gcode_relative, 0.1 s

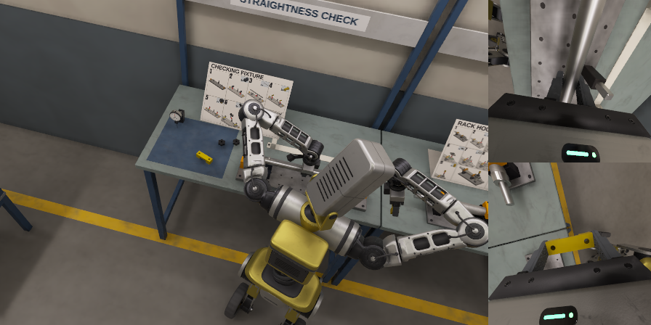R 326 -241 214, 9 -32 -94, -96 -27 0, 80. L 364 137 92, 20 6 -98, 93 30 21, 25. Base. Camera -634 -30 1348, 56 26 -79, 52 -85 8

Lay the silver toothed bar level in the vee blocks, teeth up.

T1 G91 G1 X0.0 Y0.0 Z0.0 A0.0 B0.0 C0.0 S69.5
T2 G91 G1 X0.3 Y-0.2 Z-1.6 A0.0 B0.0 C0.0 S0.0
